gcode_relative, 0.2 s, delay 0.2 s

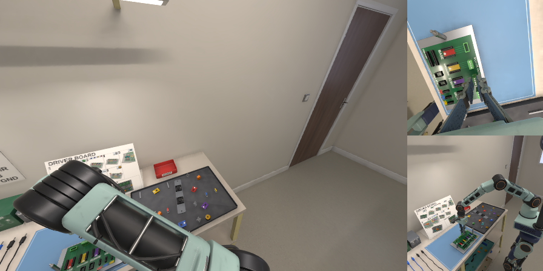R 475 397 55, -1 -1 -100, 100 -1 -1, 11. Base. Camera 1 95 742, 78 -38 -51, -44 -90 0

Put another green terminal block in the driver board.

G91 G1 X0.0 Y4.2 Z-1.9 A0.0 B0.0 C0.0 S0.0
